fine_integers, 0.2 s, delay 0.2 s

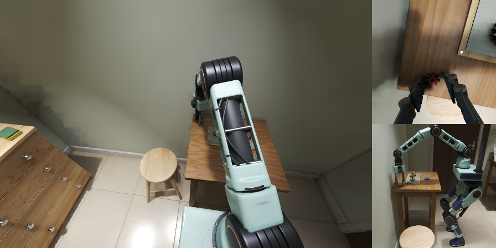R 623 142 22, -1 -1 -100, -88 -47 1, 42. Base. Camera -2 145 667, 67 9 -74, 13 -99 0
62265,14239,2236,26839,-16161,-18,4212,0,0,0

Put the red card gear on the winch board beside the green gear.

62436,14464,2512,26849,-16186,-7,3618,-8,-9,0
